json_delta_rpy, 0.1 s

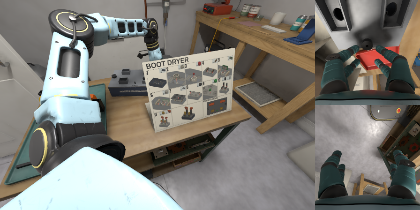R 381 -260 184, 0 0 -100, 0 100 0, 112, tips 19 -66 131, 19 66 131, -19 66 131, -19 -66 131. L 552 432 112, 16 -20 -97, 77 63 0, 35, tips 18 26 131, 19 -26 131, -19 -26 131, -19 26 131. Base. Head 42 48. Camera 111 53 473, 49 45 -75, 67 -74 0

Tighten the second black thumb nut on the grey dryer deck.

{"left": {"position": {"x": 1.1, "y": 0.7, "z": 0.1}, "rotation": {"roll": 0.0, "pitch": -0.1, "yaw": 4.1}}}
